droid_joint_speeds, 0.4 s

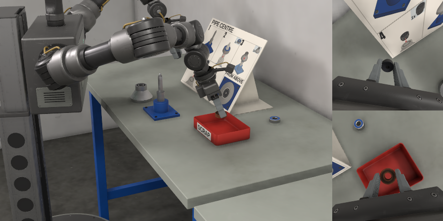R joints 119 36 -115 107 -67 -2 -21, 598 -266 82, 39 1 -92, 1 -100 0, 39. L joints 131 41 -116 127 -72 2 143, 507 280 124, 39 2 -92, -46 -86 -21, 28. Torso joints 620. Base. Camera 304 -1870 754, 6 92 -38, 100 -8 -2

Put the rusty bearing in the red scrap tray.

[-0.01, -0.01, -0.01, -0.01, -0.01, -0.01, 0.03, 0.73, 0.00, 0.00, 0.00, -0.01, 0.00, 0.00, -0.01, 0.83, 0.000, 0.000, 0.000, 0.000]
